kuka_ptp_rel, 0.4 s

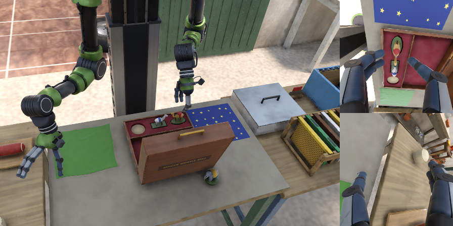R joints 37 -3 110 21 -96 16, 499 -468 114, 68 -36 -64, 26 -70 66, 126, tips 0 -75 146, 12 74 147, -12 74 147. L joints -31 -29 140 -19 -75 -149, 308 117 132, 0 -4 -100, 100 1 0, 49, tips 0 34 145, 12 -33 147, -12 -33 147. Torso joints 694. Base. Camera 1124 -291 985, -65 28 -71, 32 94 9

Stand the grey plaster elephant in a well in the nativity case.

L: PTP_REL {A1 5.05, A2 0.20, A3 0.12, A4 -1.23, A5 -1.24, A6 9.36}
L: GRIP(50.0)
